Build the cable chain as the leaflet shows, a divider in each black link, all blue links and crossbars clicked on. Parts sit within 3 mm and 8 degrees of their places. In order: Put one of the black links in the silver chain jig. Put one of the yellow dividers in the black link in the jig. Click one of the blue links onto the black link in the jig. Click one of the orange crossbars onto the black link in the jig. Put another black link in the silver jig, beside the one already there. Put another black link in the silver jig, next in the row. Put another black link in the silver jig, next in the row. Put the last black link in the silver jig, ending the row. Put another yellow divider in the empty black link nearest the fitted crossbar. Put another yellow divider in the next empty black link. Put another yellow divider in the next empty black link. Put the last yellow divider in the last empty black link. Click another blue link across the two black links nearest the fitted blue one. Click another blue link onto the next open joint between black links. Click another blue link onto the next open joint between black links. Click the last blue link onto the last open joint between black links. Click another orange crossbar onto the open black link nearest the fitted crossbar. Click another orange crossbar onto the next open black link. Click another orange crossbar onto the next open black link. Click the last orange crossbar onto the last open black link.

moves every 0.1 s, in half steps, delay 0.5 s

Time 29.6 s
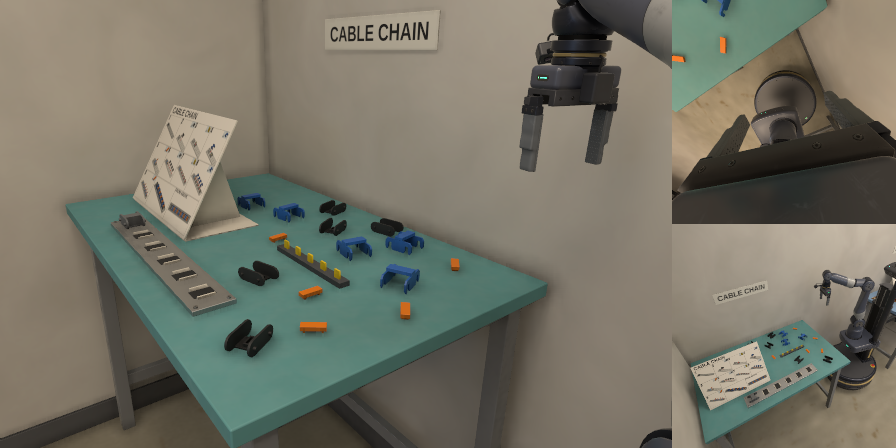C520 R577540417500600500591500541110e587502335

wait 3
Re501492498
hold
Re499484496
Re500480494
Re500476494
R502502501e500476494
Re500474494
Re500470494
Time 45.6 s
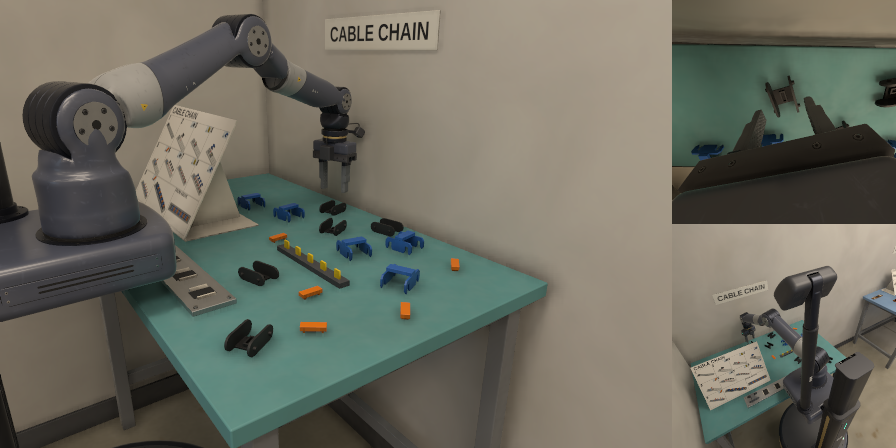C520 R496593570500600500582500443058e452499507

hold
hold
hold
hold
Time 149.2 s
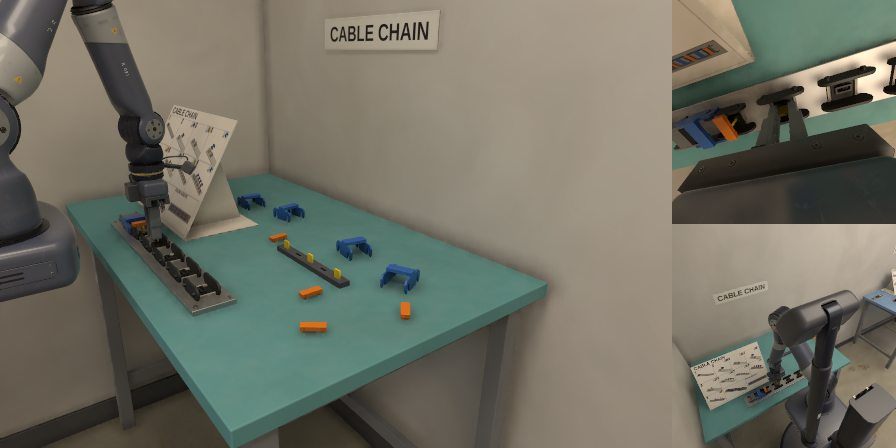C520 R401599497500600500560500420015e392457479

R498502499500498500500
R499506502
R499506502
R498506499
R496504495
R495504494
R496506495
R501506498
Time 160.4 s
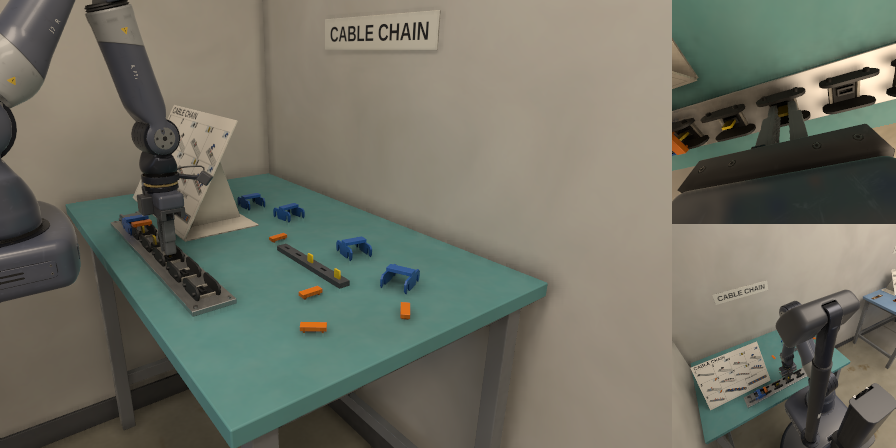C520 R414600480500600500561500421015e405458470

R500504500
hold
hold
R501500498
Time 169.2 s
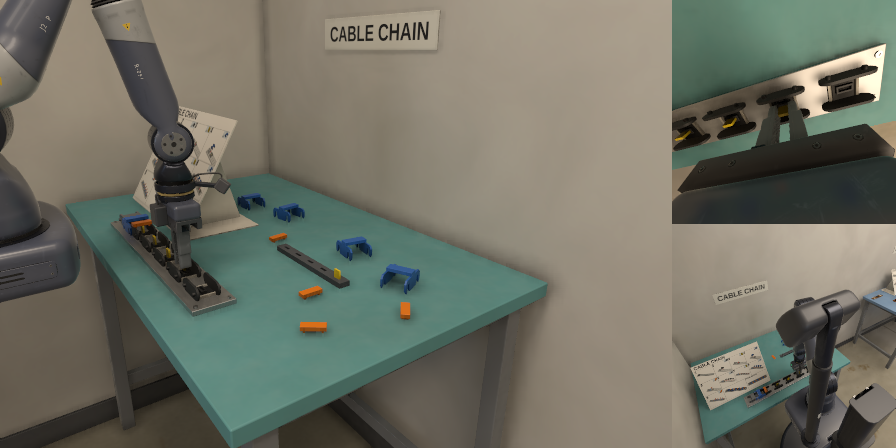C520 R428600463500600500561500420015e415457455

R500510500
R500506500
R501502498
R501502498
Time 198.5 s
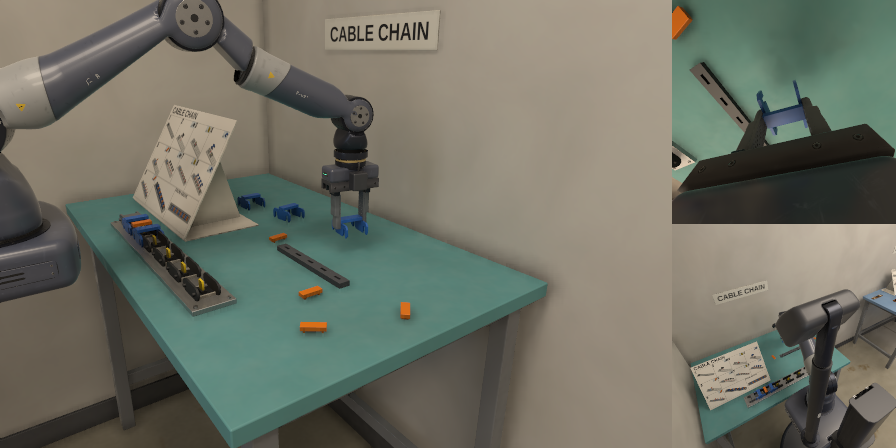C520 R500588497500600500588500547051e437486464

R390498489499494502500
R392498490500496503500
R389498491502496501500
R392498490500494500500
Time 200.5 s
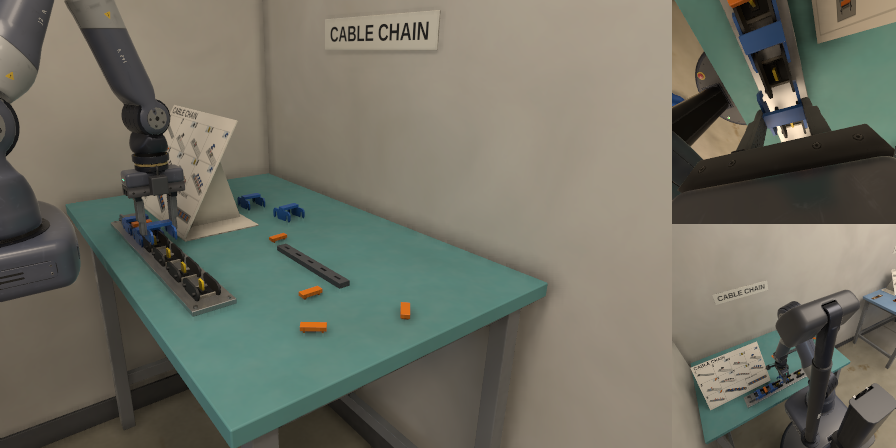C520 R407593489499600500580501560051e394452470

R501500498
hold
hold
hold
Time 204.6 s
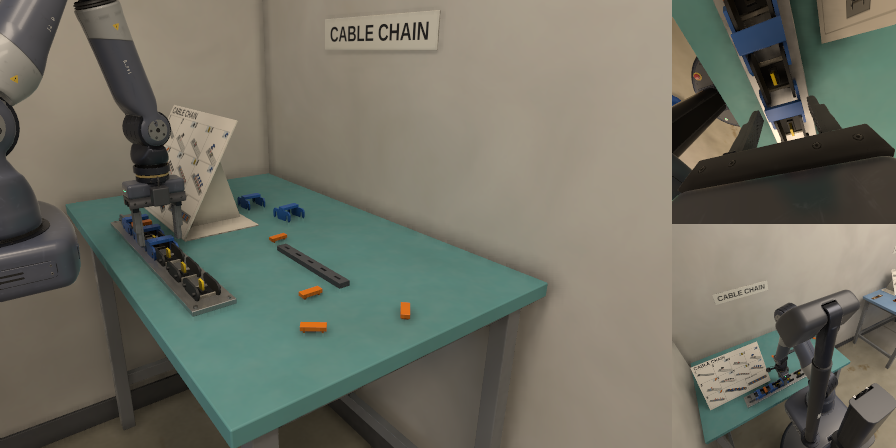C520 R407595489500600500579500561066e396454472

R549414542500498500500
R550412546
R549412545
R547414544
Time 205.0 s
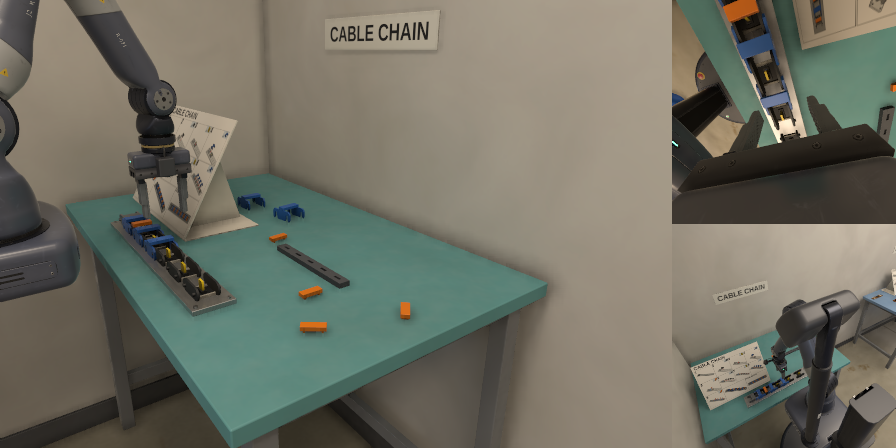C520 R413578494500600500579500561066e388446460

R550414543500498500500
R550414543
R547416544
R543422540
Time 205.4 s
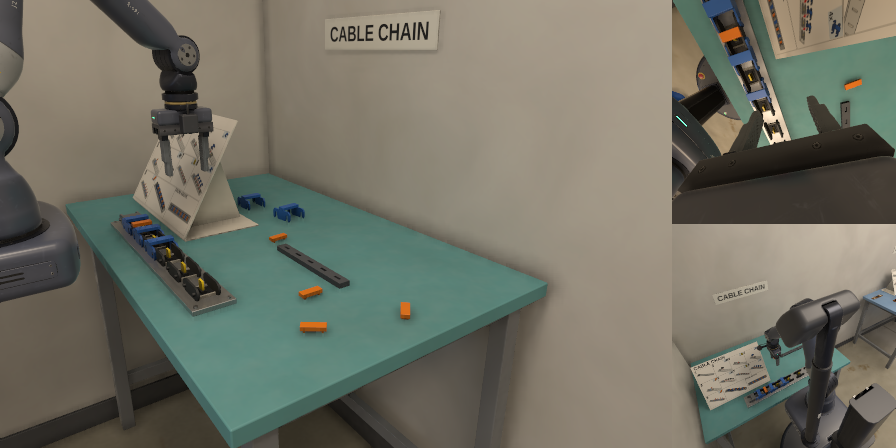C520 R423559504500600500579500562066e384443455

R537434533
R527454523
R516474515
R508488506
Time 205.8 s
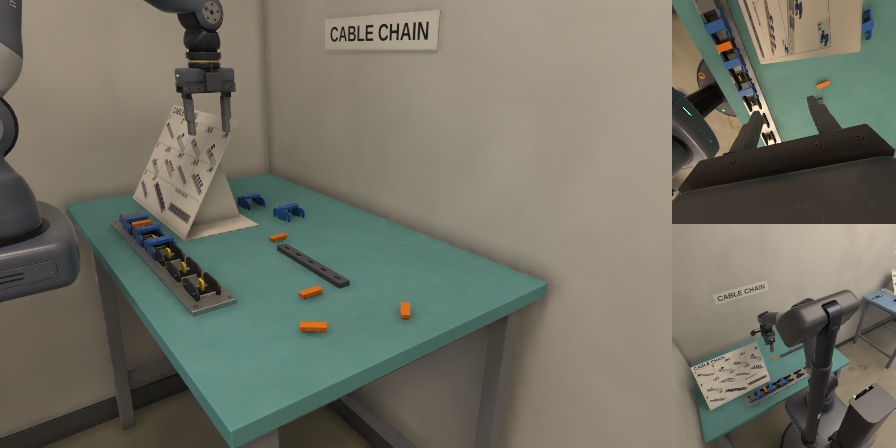C520 R434540514500600500578500562066e386444455

hold
hold
hold
hold
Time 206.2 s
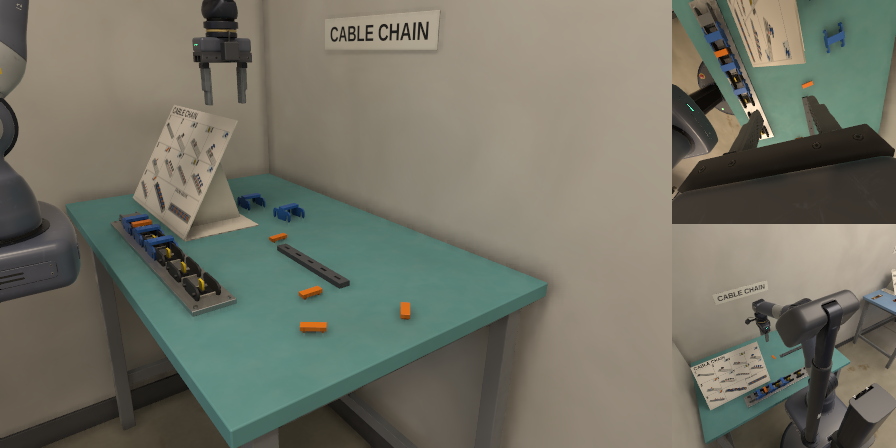C520 R440529520500600500578500562066e388445458

hold
B504506500
B511515500
B518526500
B524535500
B530542500
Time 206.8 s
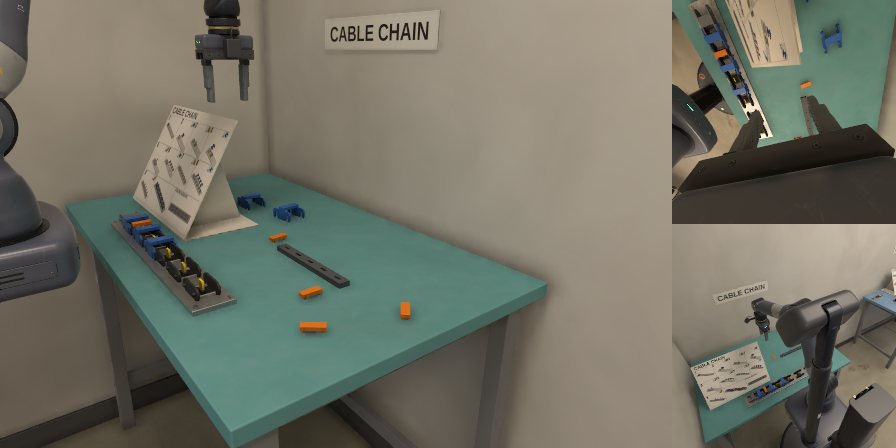C520 R440529520500600500578500562066e388445458

B534548500
B535551500
B535550500
B533547500
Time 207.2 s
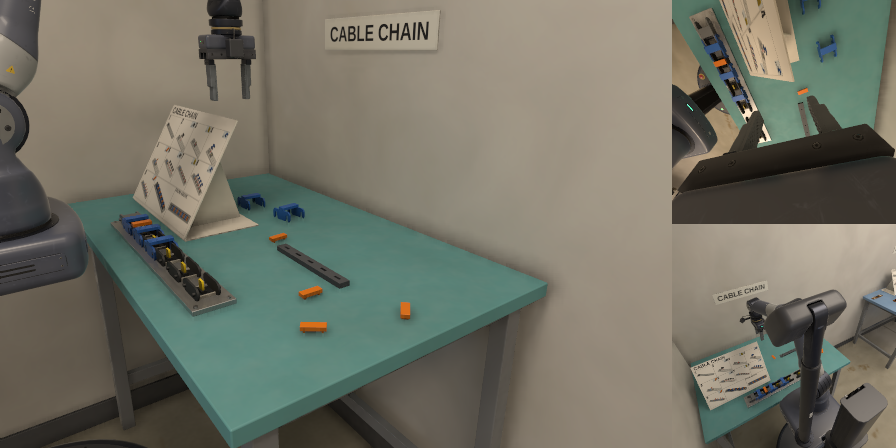C520 R440529533500600500578500562066e388445470

B531544500
B525536500
B519528499
B512518500
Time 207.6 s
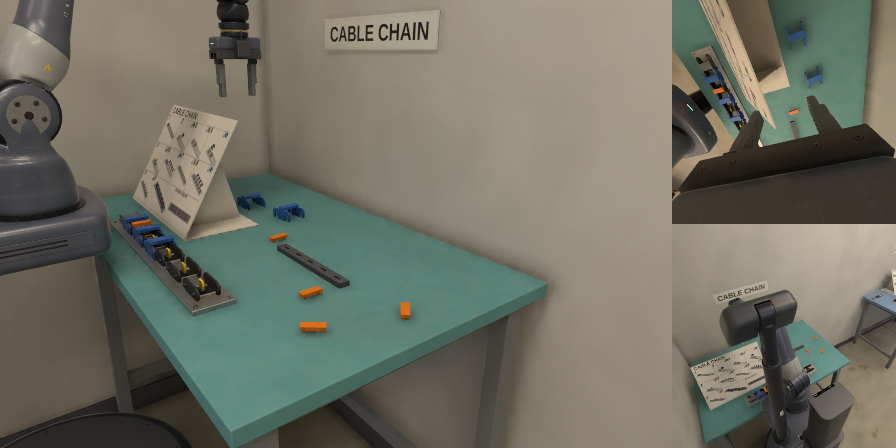C520 R439529559500600500578500562066e387445497

B505507500
hold
hold
hold
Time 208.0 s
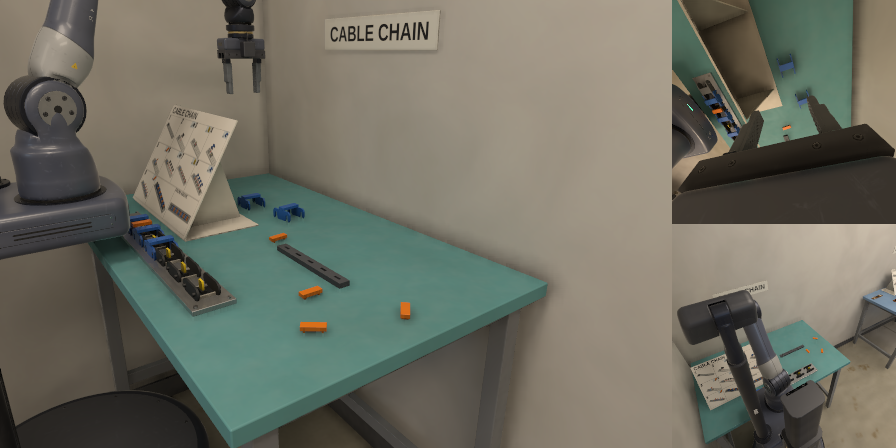C520 R438529580500600500578500562066e386445517

hold
hold
hold
R500510497
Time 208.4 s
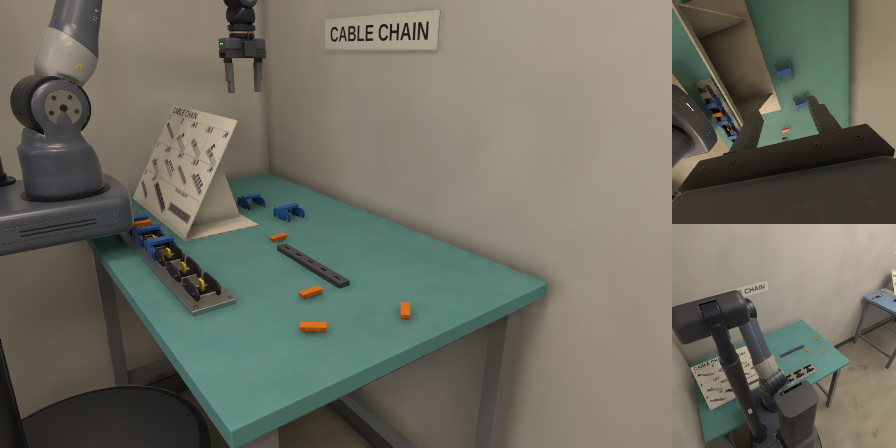C520 R438529581500600500578500562066e386445519

R500526497
R501550498
R500572500
R500588500
R498598499
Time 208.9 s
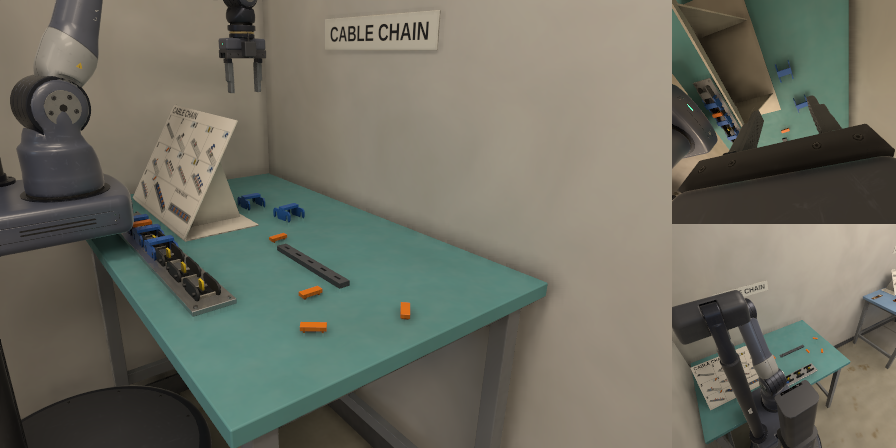C520 R438531582500600500578500562066e386445519

R500602497
R501606498
R501606498
R498602499
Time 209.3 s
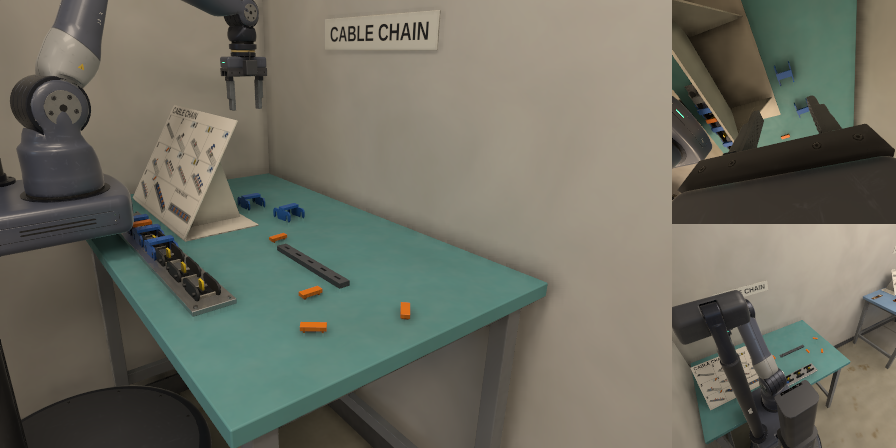C520 R438545582500600500578500562066e390448523

R498600499
R500594500
R500578497
R500556497501498498500
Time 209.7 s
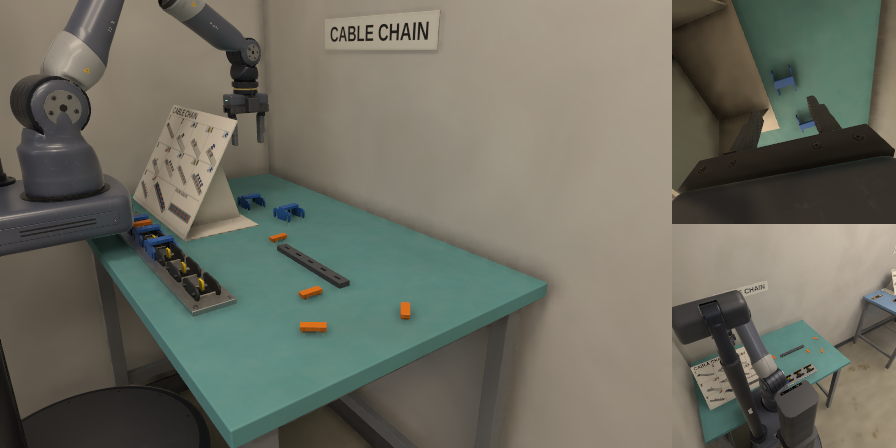C520 R438572582500600500578500562066e397455532

R500534497
R498520499500500500500
R500508500
R500504500
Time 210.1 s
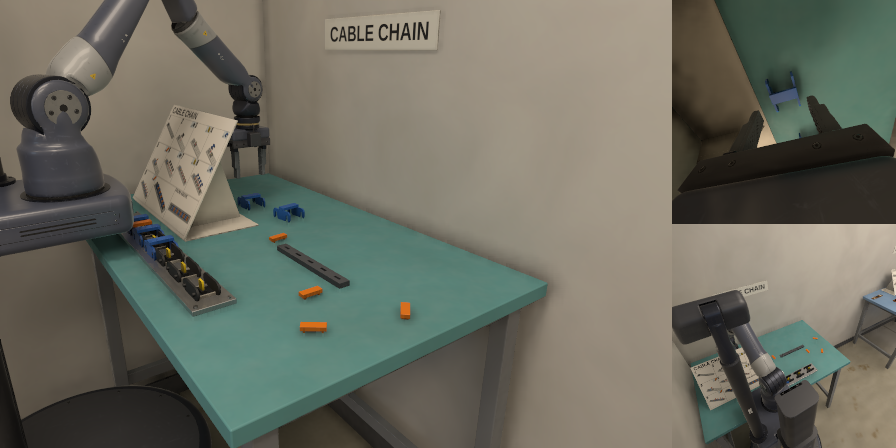C520 R438591582500600500578500562066e404465540

hold
hold
R500498497
hold
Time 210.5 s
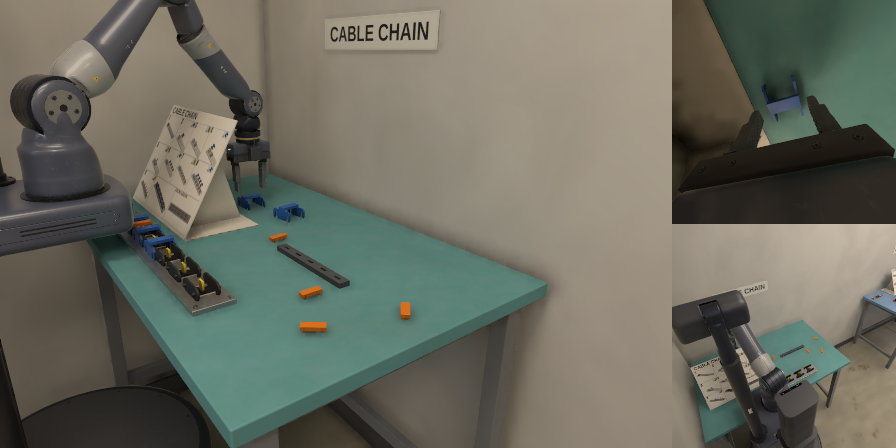C520 R438595582500600500578500563066e406468543

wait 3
R500512497
R499526494
R499534494
R500534497
R501524498
R500510497
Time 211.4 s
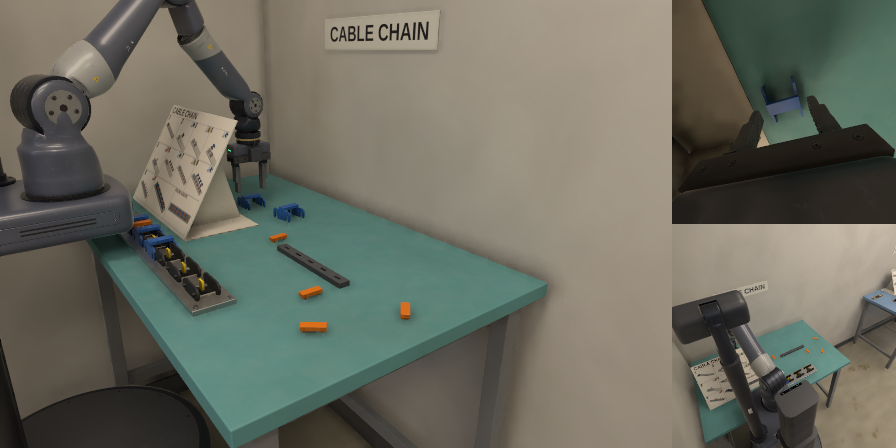C520 R438596582500600500578500563066e407469543

hold
hold
R500498500500500500460
R500498500500500500460
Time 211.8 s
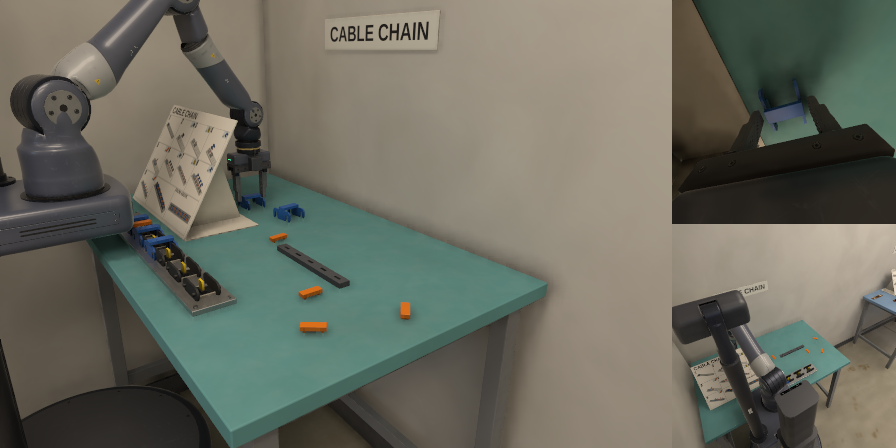C520 R438603581500600500578500563066e409473546

R500498497500500500460
R500498497500500500460
R500498497500500500490
R498498499501500498490
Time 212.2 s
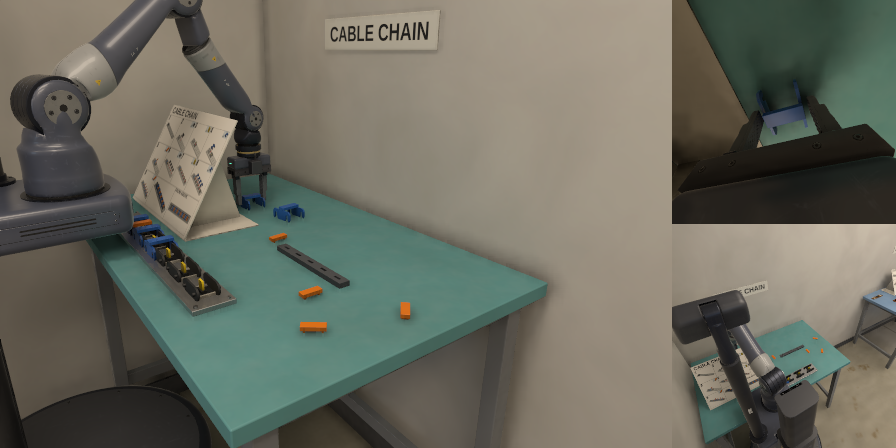C520 R438604581500600500578500563066e409473546

R498496499501500498490
R500488497
R500476497
R500460497
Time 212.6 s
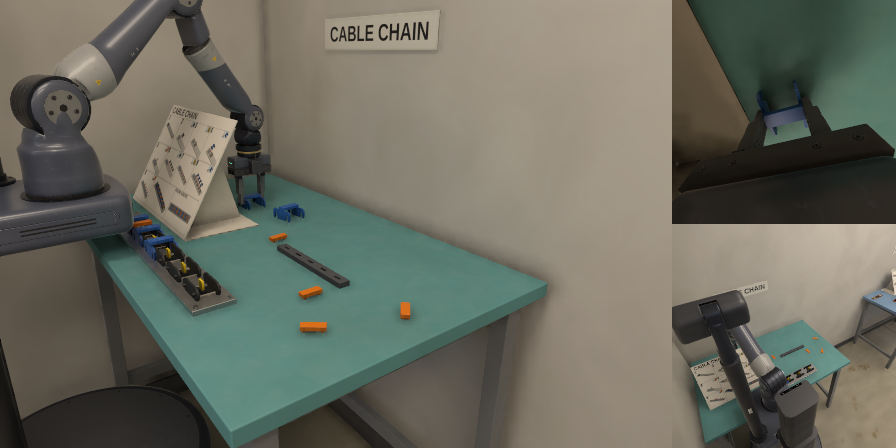C520 R438604581500600500578500563051e409473546

R501448496
R508442486
R519442472
R537454445
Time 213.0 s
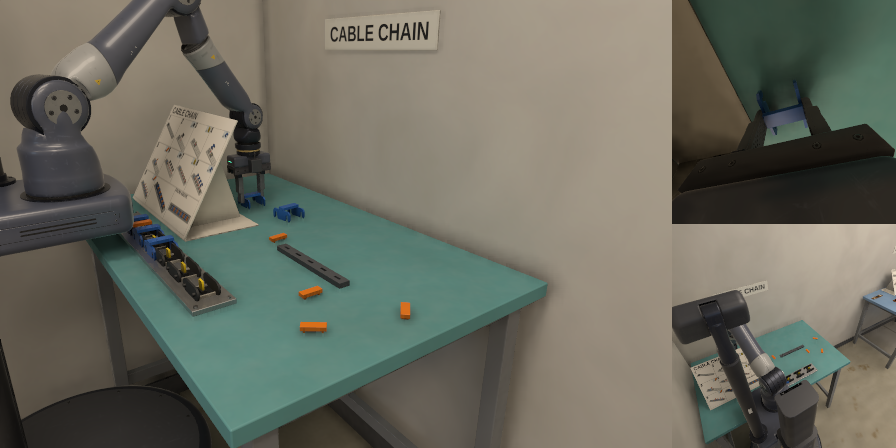C520 R438601581500600500578500563051e408472545

R550470425
R556484417
R558494414
R559498412
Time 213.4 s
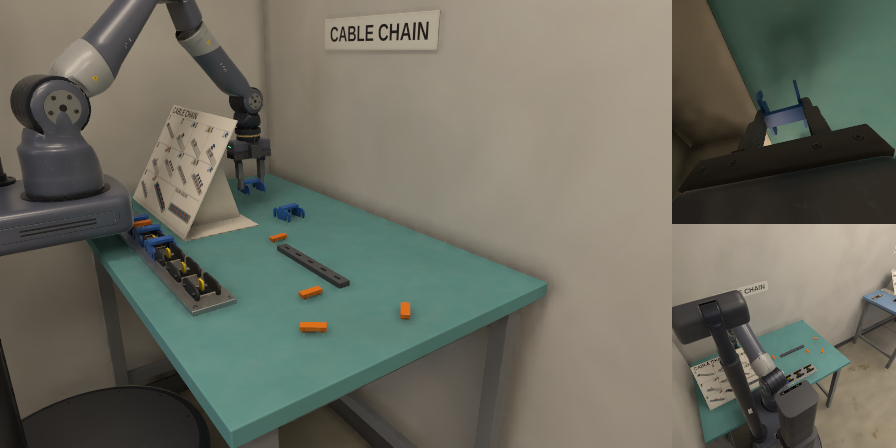C520 R441588577501600500578499563051e405464538

R558496411
R551496410500502500500
R541498403
R517498398
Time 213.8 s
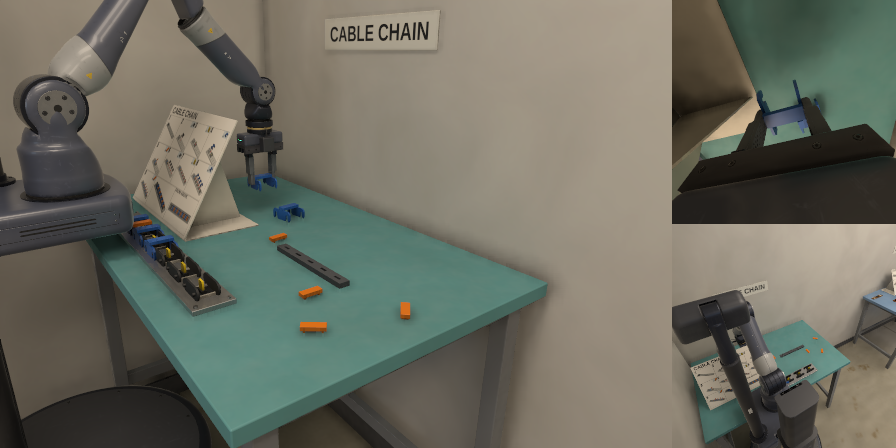C520 R453585561500600501578500563051e410461527

R492498398
R467498402
R449498409
R438500413497502500500
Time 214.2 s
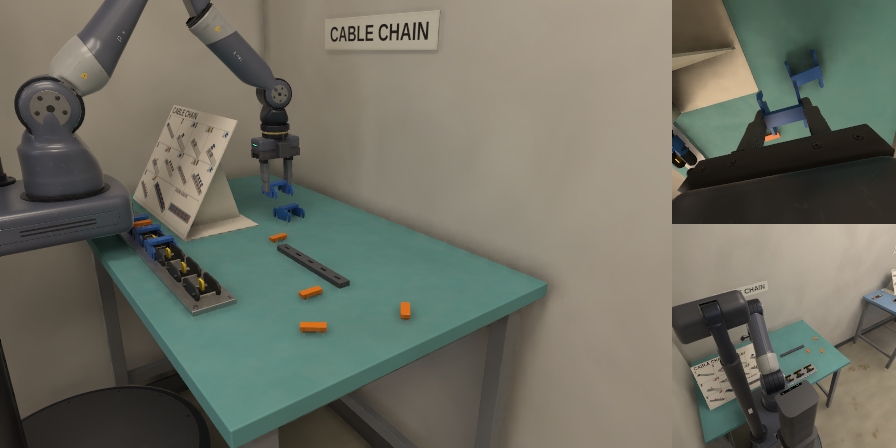C520 R464585541500600501578500562051e416460517

R434500418
R434500418
R433500416
R433500416
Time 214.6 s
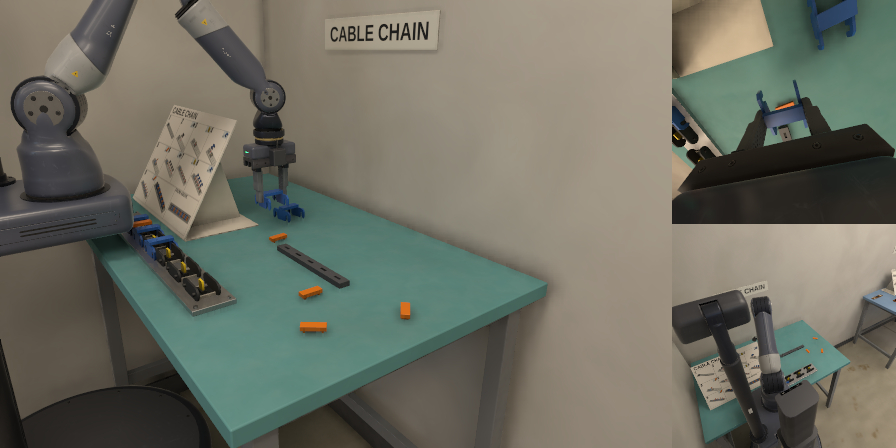C520 R458585520500600501578499562051e414455505

R434500418
R434502418
R435504420500502500500
R437510424
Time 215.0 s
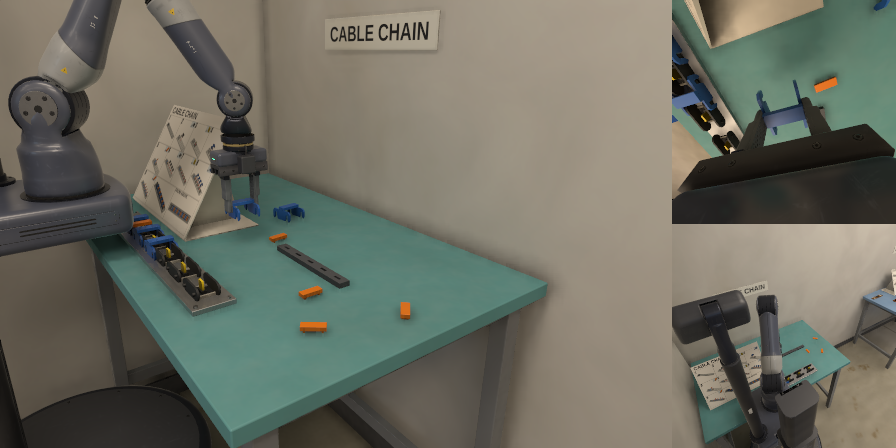C520 R444585501500600500579500561051e408450496

R443516429
R459524449
R477530470
R491526488
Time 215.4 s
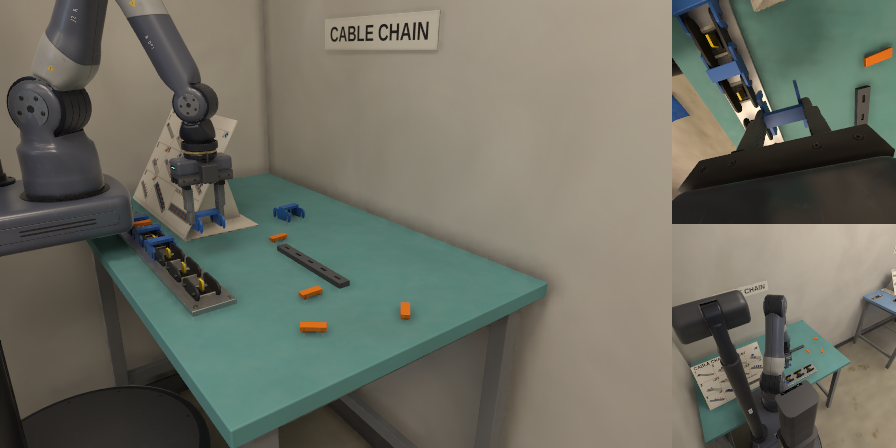C520 R430586483500600501579499561051e402447485

R498518496
R500510500
R500504500
R500502500
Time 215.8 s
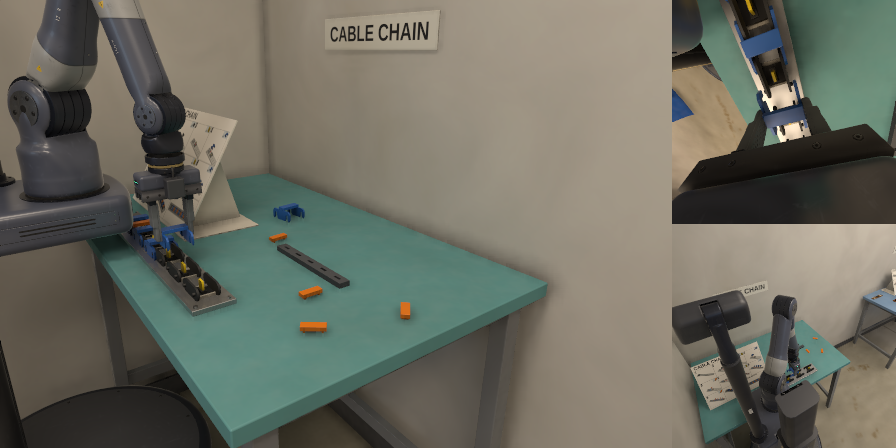C520 R421591471500600501579499561051e404449476

hold
hold
hold
hold
